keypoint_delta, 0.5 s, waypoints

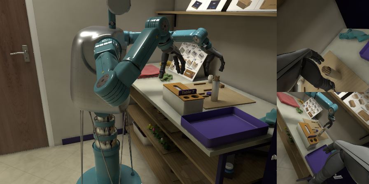R 136 252 915, 0 100 0, 76 0 65, 96, tips 15 -12 123, 21 106 124, 4 106 125. L 446 333 1290, 0 100 0, -98 0 -21, 74, tips 15 -2 125, 21 -91 126, 4 -91 125. Base. Camera 1375, 0 34 94, 100 0 0

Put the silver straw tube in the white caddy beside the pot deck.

R500500500t500500500i500500500m500500500 L533512528496501498505500500t499500500i500500500m500500500 B500499500
